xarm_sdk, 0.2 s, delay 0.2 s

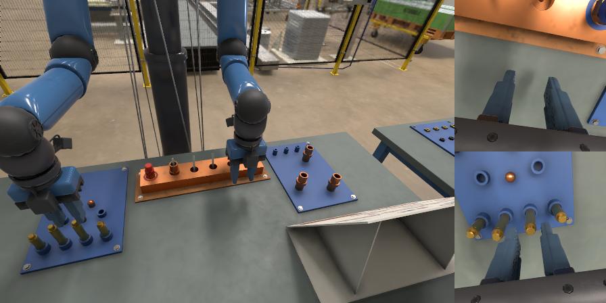R 570 -247 104, 0 0 -100, -1 100 0, 28. L 502 161 69, 0 0 -100, -1 100 0, 38. Base. Camera 912 -15 539, -72 22 -65, 25 97 5
right.set_servo_cartesian([569.6, -247.0, 103.5, 179.8, -0.1, -179.3])
right.set_gripper_position(250)
left.set_servo_cartesian([502.4, 161.4, 69.3, -179.8, 0.1, -179.4])
left.set_gripper_position(343)
base.move(0.0, 0.0, 0.0)

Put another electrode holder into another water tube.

right.set_servo_cartesian([569.6, -246.8, 103.6, 179.8, -0.1, -179.3])
left.set_servo_cartesian([515.6, 265.9, 75.3, -180.2, 0.1, -179.4])
base.move(0.1, -0.1, 0.0)
